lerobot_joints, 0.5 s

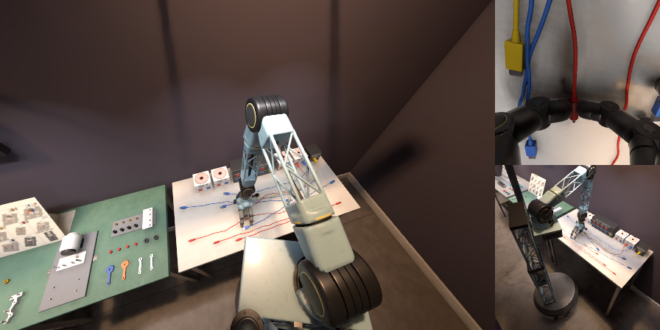R joints -24 67 8 116 -79 -2 -100, 454 293 914, -11 12 -99, -90 -44 5, 4, tips 0 -18 158, 30 100 173, 0 9 161, -30 94 176. Torso joints 850. Base. Head 6 53. Camera 14 210 1994, 60 6 -80, 10 -100 0
{"j1.pos": -23.7, "j2.pos": 67.0, "j3.pos": 8.1, "j4.pos": 116.0, "j5.pos": -78.8, "j6.pos": -1.6, "j7.pos": -100.2, "grip.pos": 3, "thumb_x.pos": 0.0, "thumb_y.pos": -18.4, "thumb_z.pos": 157.8, "index_x.pos": 30.3, "index_y.pos": 100.0, "index_z.pos": 173.4, "middle_x.pos": 0.0, "middle_y.pos": 8.8, "middle_z.pos": 160.9, "ring_x.pos": -30.3, "ring_y.pos": 94.3, "ring_z.pos": 176.2, "t1.pos": 850.2, "forward.pos": 0.0, "left.pos": 0.0, "turn_left.pos": 0.0, "pan.pos": 5.6, "tilt.pos": 52.7}

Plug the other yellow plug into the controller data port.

{"j1.pos": -29.8, "j2.pos": 67.4, "j3.pos": 0.8, "j4.pos": 116.9, "j5.pos": -71.0, "j6.pos": -10.6, "j7.pos": -105.5, "grip.pos": 16, "thumb_x.pos": 0.0, "thumb_y.pos": -24.9, "thumb_z.pos": 157.5, "index_x.pos": 30.3, "index_y.pos": 125.9, "index_z.pos": 155.6, "middle_x.pos": 0.0, "middle_y.pos": 23.2, "middle_z.pos": 160.1, "ring_x.pos": -30.3, "ring_y.pos": 124.6, "ring_z.pos": 156.5, "t1.pos": 849.9, "forward.pos": -0.1, "left.pos": 0.0, "turn_left.pos": 0.0, "pan.pos": 5.6, "tilt.pos": 52.7}
